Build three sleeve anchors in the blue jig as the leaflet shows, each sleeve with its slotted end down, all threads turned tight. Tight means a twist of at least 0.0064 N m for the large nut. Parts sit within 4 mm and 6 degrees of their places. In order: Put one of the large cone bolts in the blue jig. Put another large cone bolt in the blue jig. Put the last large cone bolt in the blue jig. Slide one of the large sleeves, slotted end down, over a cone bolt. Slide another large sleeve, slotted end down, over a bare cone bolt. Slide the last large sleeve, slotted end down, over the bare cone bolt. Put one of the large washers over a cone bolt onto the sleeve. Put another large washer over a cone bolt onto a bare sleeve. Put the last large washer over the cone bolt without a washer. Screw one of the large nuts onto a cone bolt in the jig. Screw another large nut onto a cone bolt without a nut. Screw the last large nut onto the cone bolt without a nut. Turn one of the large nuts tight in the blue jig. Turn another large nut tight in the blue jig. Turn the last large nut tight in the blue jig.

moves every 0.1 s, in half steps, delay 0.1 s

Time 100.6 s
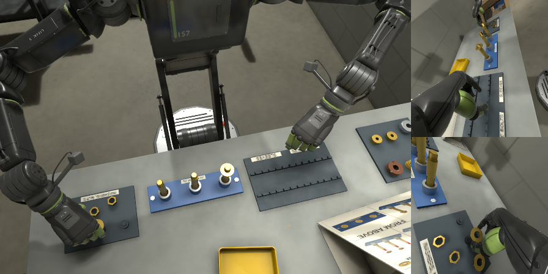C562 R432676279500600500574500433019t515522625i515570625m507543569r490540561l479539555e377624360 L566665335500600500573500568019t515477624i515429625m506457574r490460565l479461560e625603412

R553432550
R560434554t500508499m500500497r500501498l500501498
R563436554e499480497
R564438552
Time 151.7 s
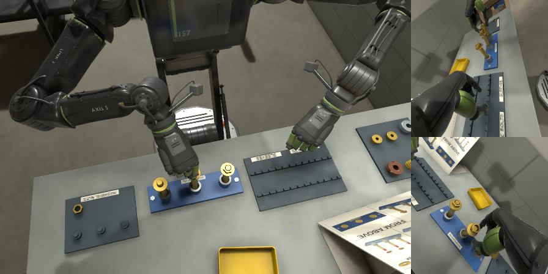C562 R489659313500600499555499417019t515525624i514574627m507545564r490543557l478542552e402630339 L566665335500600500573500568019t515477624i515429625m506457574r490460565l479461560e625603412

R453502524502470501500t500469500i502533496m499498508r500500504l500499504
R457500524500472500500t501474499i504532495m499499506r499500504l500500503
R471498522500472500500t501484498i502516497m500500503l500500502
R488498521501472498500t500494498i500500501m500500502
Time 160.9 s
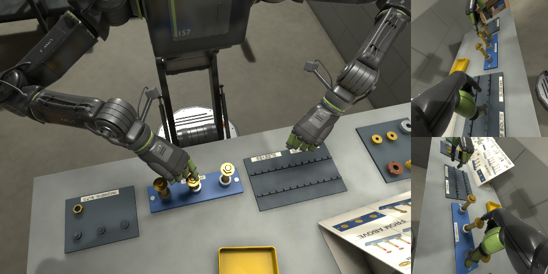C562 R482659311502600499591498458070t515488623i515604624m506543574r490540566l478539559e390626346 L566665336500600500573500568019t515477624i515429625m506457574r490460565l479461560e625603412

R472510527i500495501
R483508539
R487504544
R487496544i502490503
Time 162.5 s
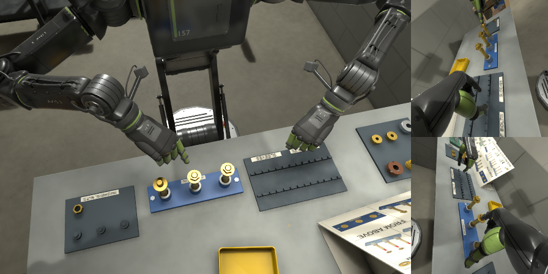C562 R476653321500600500591500458071t515488623i515605624m506543574r490540566l478539559e383622351 L566665335500600500573500568019t515477624i515429625m506457574r490460565l479461560e625603412

R405496451498494499500t500514501i500489501
R407500452498494499500i500487500
R407510455500494500500i500490500
R409518460500494500500i500488500
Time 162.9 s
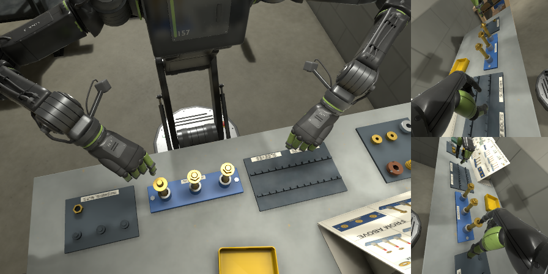C562 R456653310500600500593500462047t515504627i515590625m506543574r490540566l478539559e375618361 L566665335500600500573500568019t515477624i515429625m506457574r490460565l479461560e625603412

R410526466499494502500t500502498i500488500
R409532470499494502500t500509500i500490500
R411536474500494500500t500512500i500495500
R411538474500494500500t500511500i500497500
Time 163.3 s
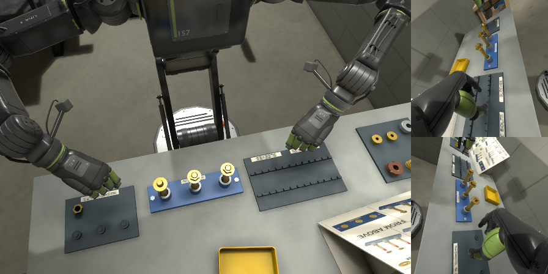C562 R437659303500600500594500466035t515510625i515576626m506543574r490540566l478539559e370615369 L566665335500600500573500568019t515477624i515429625m506457574r490460565l479461560e625603412

R412540473499494502500t500501500i500495500
R414540471499494502500t501511498i502485497m500500498r500500498l501500498
R423542475500494500500t500502499i500497499m500501500r501500500l501500500e504506493
R440546479500494500500t500502500i500506500m500500501r500500501
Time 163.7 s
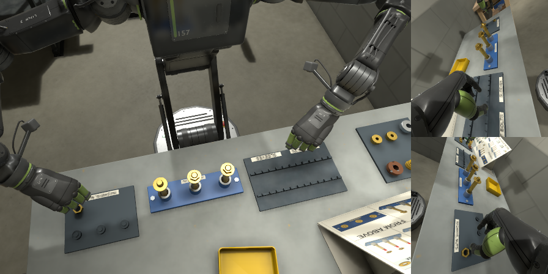C562 R418669296501600500596499470019t516520624i516565624m506543573r490540565l479539559e369616371 L566665335500600500573500568019t515477624i515429625m506457574r490460565l479461560e625603412

R465552488m500500501l500500501
R487554498i499505501
R499534502
R501510503
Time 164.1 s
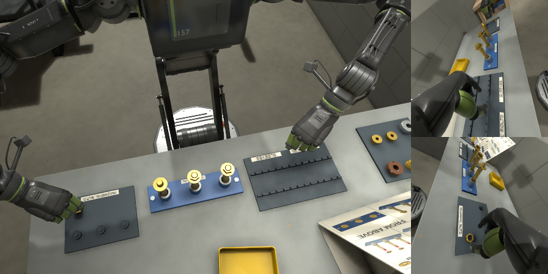C562 R411680294501600501596499473025t515519624i515575625m506543574r490540566l479539560e371619369 L566665335500600500573500568019t515477624i515429625m506457574r490460565l479461560e625602412

hold
R501496503499500502500
hold
R502500501
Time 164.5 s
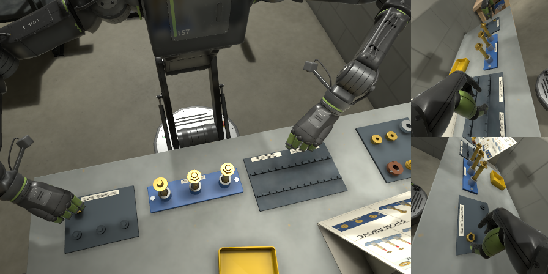C562 R411680294500600500596500473025t515519624i515575625m506543574r490540566l479539560e371619369 L566665335500600500573500568019t515477624i515429625m506457574r490460565l479461560e625602412

R501520498
R502542497
R501544498
R501532498
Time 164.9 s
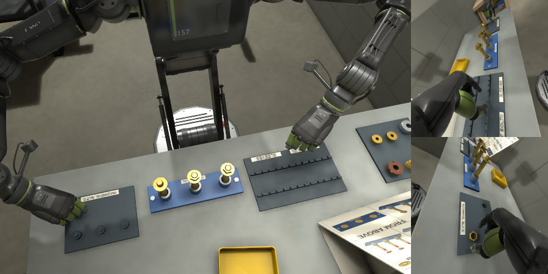C562 R411687293500600500596500473025t515519624i515575625m506543574r490540566l479539560e372621368 L566665335500600500573500568019t515477624i515429625m506457574r490460565l479461560e625602412

R500514500
hold
Ri500499500
R501498503
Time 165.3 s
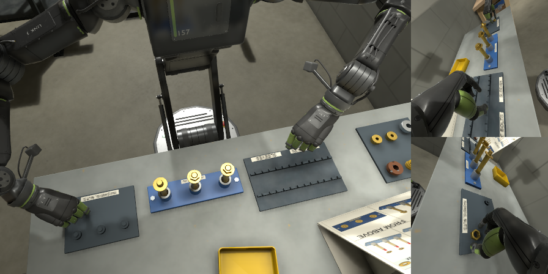C562 R411690293500600500596500473025t515519624i515575626m506543574r490540566l479539560e373623367 L566665335500600500573500568019t515477624i515429625m506457574r490460565l479461560e625602412

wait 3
R503498502
hold
hold
R501498503
hold
Rt500505500i500494500
hold
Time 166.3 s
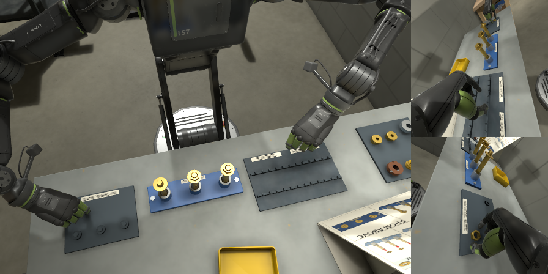C562 R411690293500600500596500473024t515519624i515574625m506543574r490540566l479539560e373623367 L566665335500600500573500568019t515477624i515429625m506457574r490460565l479461560e625602412

Rt500505500i500494500
Rt499504500i500494500
Rt499504500i500494500
Rt500504500i501493500
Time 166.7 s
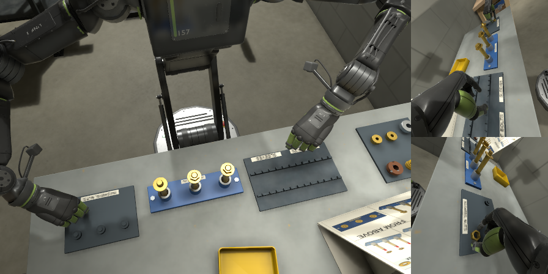C562 R411690293500600500596500473015t515525624i515568626m506543574r490540566l479539560e373623367 L566665335500600500573500568019t515477624i515429625m506457574r490460565l479461560e625602412

Rt500504500i501493500
Rt501500500i500497499
Rt501504499i501494498m500500499r500500499l500500499
Rt501508498i501492497m500500497r500500497l501500497
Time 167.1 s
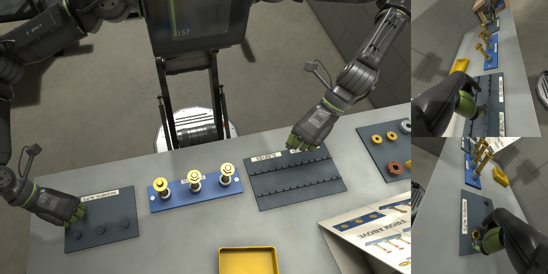C562 R411689293500600500596500473011t515527625i515563626m506543574r490540566l479539560e373623367 L566665335500600500573500568019t515477624i515429625m506457574r490460565l479461560e625602412

hold
Rt500508498m500500497r500500497l501501497
Rm500500497r500500497
Rm500500497l500500498
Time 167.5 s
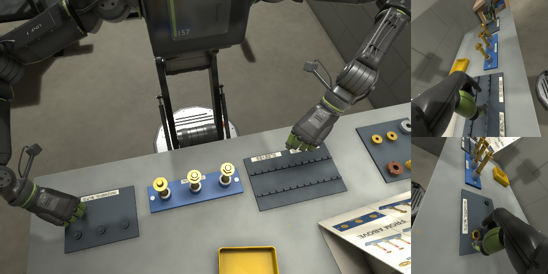C562 R411690293500600500596500473010t515528624i515562625m507544571r490540562l479539556e373623367 L566665335500600500573500568019t515477624i515429625m506457574r490460565l479461560e625602412

Rm500500497r500500497l500500498
R501490503
R501478503m500500497r500501498l500501498
R502454501500496500500
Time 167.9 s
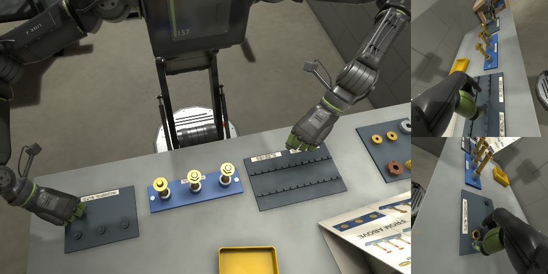C562 R411689293500600500596500473010t515528624i515562625m507544567r490540559l479540554e373623367 L566665335500600500573500568019t515477624i515429625m506457574r490460565l479461560e625602412

R506428502500492500500
R522416503500486500500m500501499r500501499l500501499
R545424508500480500500
R569438512500476500500e511494476
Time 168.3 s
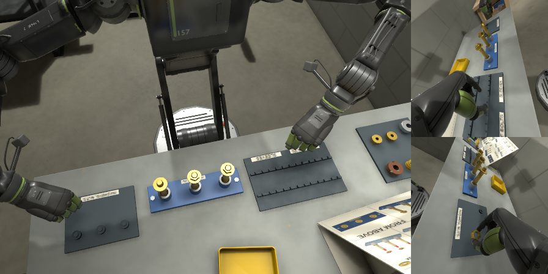C562 R414674293500600500598500480010t515528624i515562625m507544565r490541558l478541552e372620367 L565665335500600500573500568019t515477624i515429625m506457574r490460565l479461560e625602412

R582444514500474500500
R587446517500474500500
R588442520500474500500
R587442517500474500500
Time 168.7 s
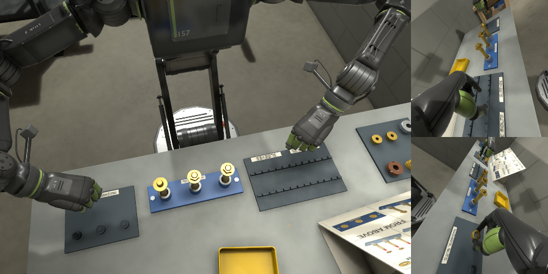C562 R432663296500600500600500499010t515528624i515563625m507545565r490542558l478541552e375619361 L566665335500600500573500568019t515477624i515429625m506457574r490460565l479461560e625603412

R587444515500474500500
R589450514501474498500
R590458517501474498500
R590470520500474500500e553498449
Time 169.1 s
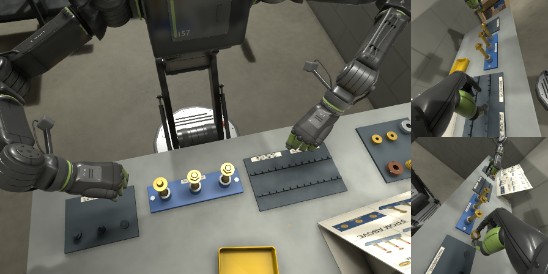C562 R450652299500600500598500519010t515528624i515563625m507545565r490542558l478541552e383621351 L566665335500600500573500568019t515477624i515429625m506457574r490460565l479461560e625603412

R595484523500474500500e557500451
R588498523500478500500e555506457
R569512520500482500500e544514470
R540520512501488498500e527514485
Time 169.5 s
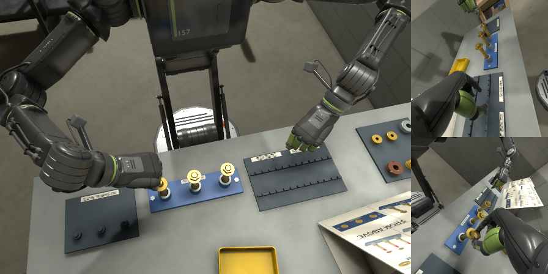C562 R470650303499600500593501536010t515528624i515563625m507545565r490542558l478541552e395621341 L566665335500600500573500568019t515477624i515429625m506457574r490460565l479461560e625602412

R514532507
R501530503
hold
R499502502
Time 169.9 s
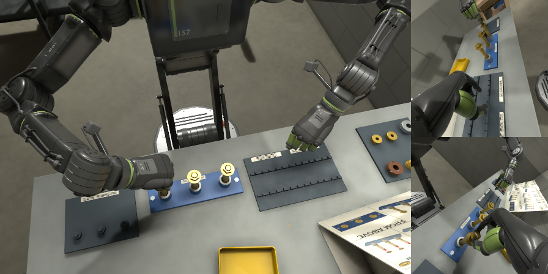C562 R473656304500600501592500539010t515528624i515563625m507545565r490542558l478541552e398624339 L566665335500600500573500568019t515477624i515429625m506457574r490460565l479461560e625602412

hold
hold
R500502500
R501506496
R501508496
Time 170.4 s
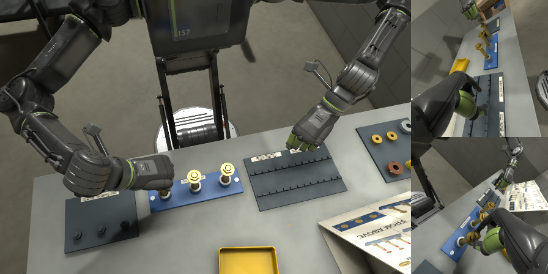C562 R473656304500600501592500539010t515528624i515563625m507545565r490542558l478541552e398625339 L566665335500600500573500568019t515477624i515429625m506457574r490460565l479461560e625602412

R500506500
hold
hold
hold
R499498502
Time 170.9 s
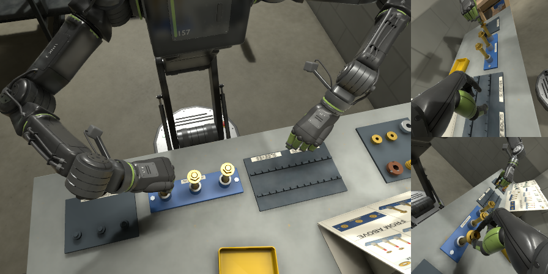C562 R474658303500600501592500539011t515528624i515562625m507545565r490542558l478541552e399625339 L566665335500600500573500568019t515477624i515429625m506457574r490460565l479461560e625602412

hold
R497498501
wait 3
R499500502
R499502502499508502500
R499502502499544502500
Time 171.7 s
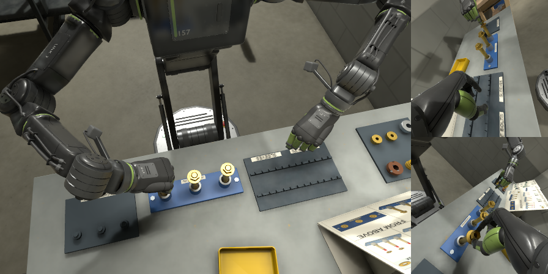C562 R473658303500600501592500539010t515528624i515562625m507545565r490542558l478541552e399625339 L566665335500600500573500568019t515477624i515429625m506457574r490460565l479461560e625602412

R497502501500582500500
R494502501498598499500
R496500502498598499500
R498500503500596500500
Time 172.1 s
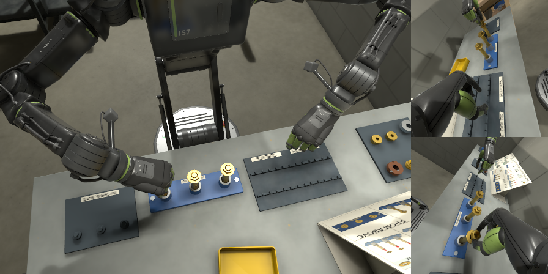C562 R473658303499600500600501491010t515528624i515562625m507545565r490542558l478541552e390625346 L566665335500600500573500568019t515477624i515429625m506457574r490460565l479461560e625602412

R499502502500592500500e488506514
R499502502498594499500e509532501
R499500502500600500500e529540486
R496496502500582500500
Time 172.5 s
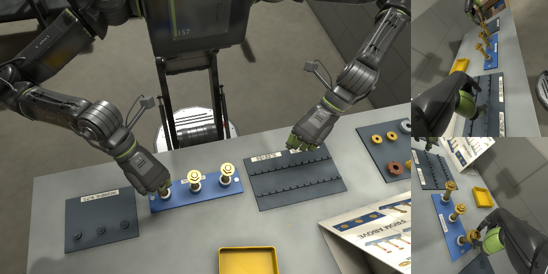C562 R473658303500600500570500429010t515528624i515562625m507545565r490542558l478541552e387626349 L566665335500600500573500568019t515477624i515429625m506457574r490460565l479461560e625602412

R497486501498542499500
R499484502
hold
R501492503
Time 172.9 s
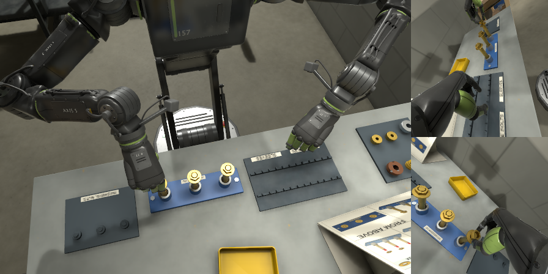C562 R472657303500600500539500408011t515528624i515563625m507545565r490542558l478541552e391629347 L566665335500600500573500568019t515477624i515429625m506457574r490460565l479461560e625602412

hold
hold
hold
R499504502
R498510503
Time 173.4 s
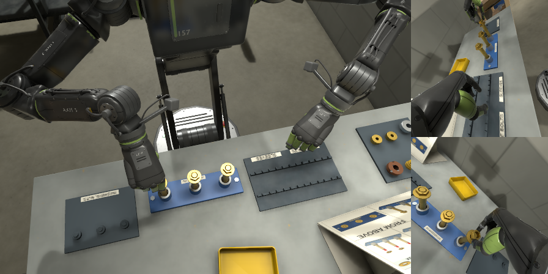C562 R472656303500600500539500408011t515528624i515563625m507545565r490542558l478541552e391629346 L566665335500600500573500568019t515477624i515429625m506457574r490460565l479461560e625602412

hold
hold
R501498503
hold
R498498503t501506499i501495499
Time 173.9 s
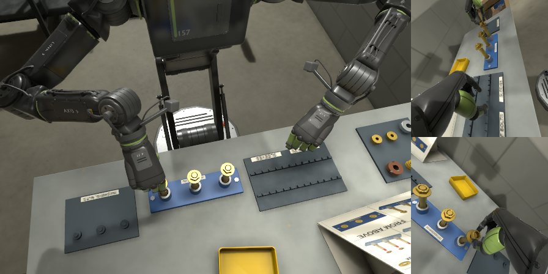C562 R472658303500600500539500408011t515528624i515563625m507545565r490542558l478541552e391630347 L566665335500600500573500568019t515477624i515429625m506457574r490460565l479461560e625602412

R492500509t500502500i500498500
R487502516500498500500t500499500i500501500
R481504521500486500500t500497500i500503500
R478504526500474500500t500495500i500505500
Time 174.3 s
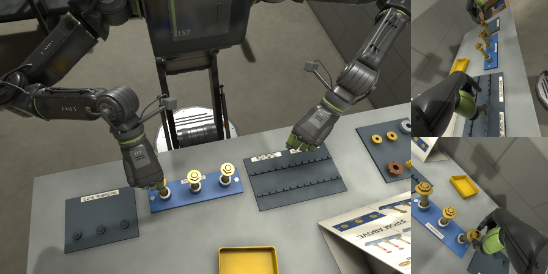C562 R471658305500600500541500409012t515527624i515564626m507545565r490542558l478541552e389629348 L566665335500600500573500568019t515477624i515429625m506457574r490460565l479461560e625602412

R476504525500468500500t500484500i500517499m500498503r500500502l500500502
R476502525500468500500t500474500i501529498m500499507l500500503
R466502523500470500500t501471500i502539494m499499507r500499506l501498505
R455500520500470500500t501479499i503534492m499500505l501498504
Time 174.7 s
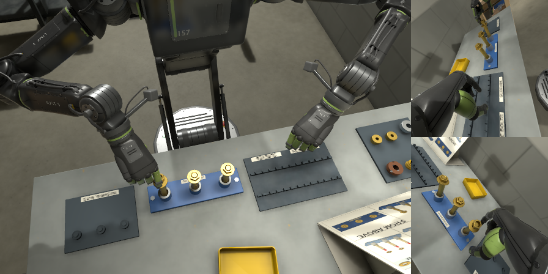C562 R466659310500600499561500420047t515506625i515592625m507543570r490542560l478541554e381626355 L566665335500600500573500568019t515477624i515429625m506457574r490460565l479461560e625602412

R458498520500472500500t500487498i500510498m500500503r500499505
R468498522500472500500i499495502r500500502l500500502
R487500523503472499500i499490504r500500502l500500502
R506500521503472499500i501493503
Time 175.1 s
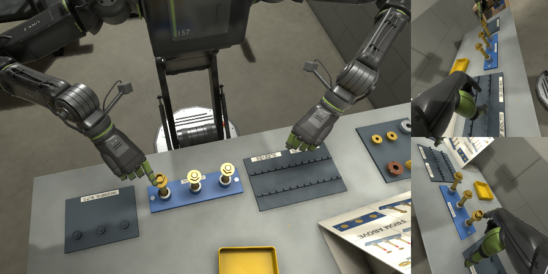C562 R458659314500600499576500435073t515488623i514608623m506543574r490540565l479539558e373620365 L566665335500600500573500568019t515477624i515429625m506457574r490460565l479461560e625602412

R518498509500472500500
R525498495500474500500i500502499
R523498480500476500500i500502499
R515498467500480500500
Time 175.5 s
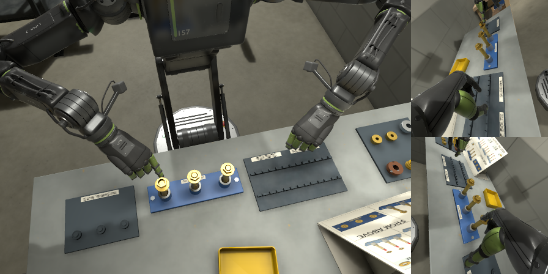C562 R462660314500600500588500452070t515488623i515602625m507543574r490540566l479539559e374621363 L566665335500600500573500568019t515477624i515429625m506457574r490460565l479461560e625602412

R501500462i500504499
R489498466i499505498
R473498479i498505498
R462498492
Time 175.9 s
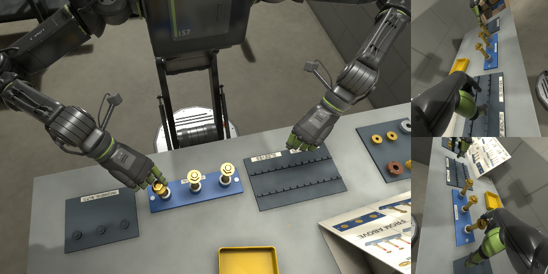C562 R462660307500600501591500459072t515488623i518606624m507543574r490540566l479539559e379624358 L566665335500600500573500568019t515477624i515429625m506457574r490460565l479461560e625602412

R460500509
R469500528
R490498537i500498501
R508498534i500499501
